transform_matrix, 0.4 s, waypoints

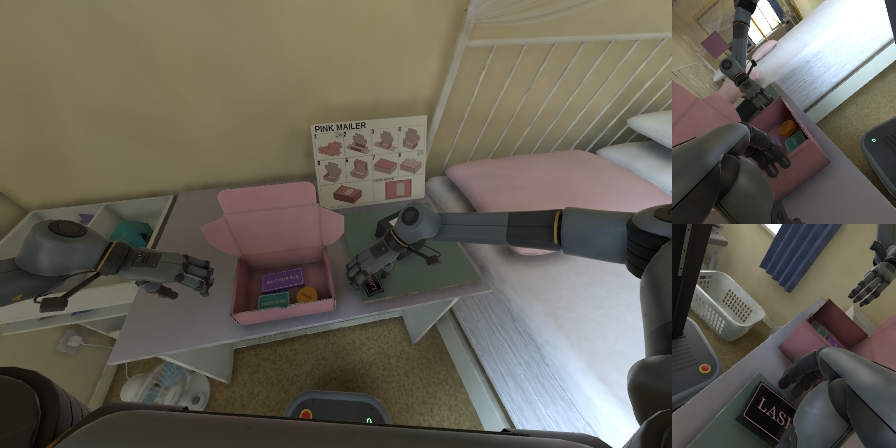R 439 -77 788, 1 0 -100, -37 93 0, 68, tips 17 5 124, 27 89 125, 6 90 124, -16 90 121. L 338 352 879, 2 -10 -99, -21 97 -10, 57, tips 17 -10 124, 27 -83 125, 6 -84 125, -16 -83 121. Base. Head 3 48. Camera 129 4 1362, 67 4 -74, 5 -100 0
right matrix: -0.927 -0.374 0.009 0.439 -0.374 0.928 0.003 -0.077 -0.009 -0.001 -1.000 0.788; gripper: 0.068; thumb: 0.017 0.005 0.124; index: 0.027 0.089 0.125; middle: 0.006 0.090 0.124; ring: -0.016 0.090 0.121
left matrix: -0.977 -0.214 0.021 0.338 -0.215 0.971 -0.103 0.352 0.001 -0.105 -0.994 0.879; gripper: 0.057; thumb: 0.017 -0.010 0.124; index: 0.027 -0.083 0.125; middle: 0.006 -0.084 0.125; ring: -0.016 -0.083 0.121
base: 0.000 0.000 0.000
head: 0.052 0.839

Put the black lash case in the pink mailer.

right matrix: -0.928 -0.374 0.009 0.439 -0.374 0.928 0.003 -0.077 -0.009 -0.001 -1.000 0.785; gripper: 0.066; thumb: 0.017 0.008 0.123; index: 0.027 0.087 0.125; middle: 0.006 0.087 0.125; ring: -0.017 0.087 0.121
left gripper: 0.058; ring: -0.016 -0.084 0.121
head: 0.055 0.838
